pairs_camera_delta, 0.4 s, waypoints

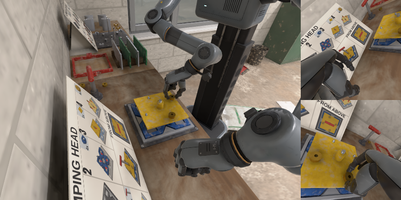R 96 -19 716, -2 76 65, -99 -10 8, 9, tips 16 30 123, 25 65 125, 6 45 64, -14 43 56. L 103 173 424, -2 75 66, 97 17 -16, 24, tips 17 -19 124, 26 -74 125, 6 -44 75, -13 -41 66. Camera 1324, 2 -75 -66

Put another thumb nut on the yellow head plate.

R: position x=-2 y=-2 z=+2 rotation rx=+0.5 ry=+3.9 rz=+3.5 grip=-9 thumb thumb_x=+5 thumb_y=+15 thumb_z=-5 index index_x=-1 index_y=-18 index_z=-6 middle middle_x=+0 middle_y=+0 middle_z=+0 ring ring_x=+0 ring_y=+0 ring_z=+0 | L: position x=+2 y=+1 z=+0 rotation rx=+0.1 ry=-0.1 rz=+0.0 grip=+1 thumb thumb_x=+0 thumb_y=+0 thumb_z=+0 index index_x=+0 index_y=+0 index_z=+0 middle middle_x=+0 middle_y=+0 middle_z=+0 ring ring_x=+0 ring_y=+0 ring_z=+0
